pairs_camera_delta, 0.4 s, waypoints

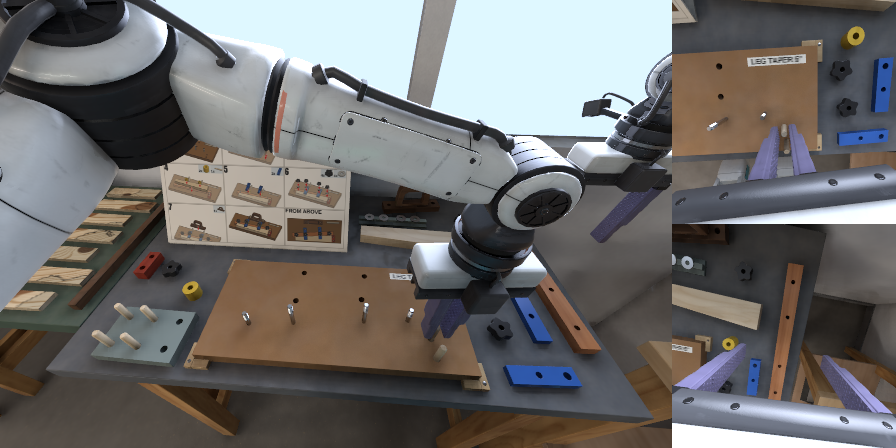R 417 17 468, 0 74 67, 100 2 -2, 128. L 154 157 386, 0 74 68, 100 -1 1, 18. Base. Camera 440, 0 -74 -67

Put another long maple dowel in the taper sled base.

R: position x=+0 y=+0 z=+0 | L: position x=-61 y=-33 z=-24 grip=+7
